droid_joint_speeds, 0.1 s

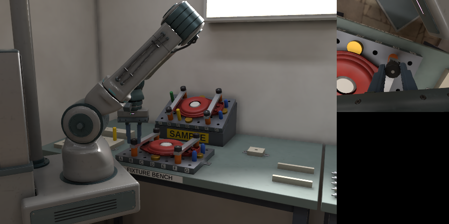R joints 27 45 87 142 -61 55 43, 278 205 84, 0 0 -100, -88 48 0, 26. Torso joints 500. Base. Camera -141 -925 455, 44 87 -22, 90 -45 0

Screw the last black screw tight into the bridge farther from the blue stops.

[-0.03, -0.43, -0.27, 0.02, 0.30, -0.48, 1.81, 1.00, 0.008, 0.000, 0.000, 0.00]
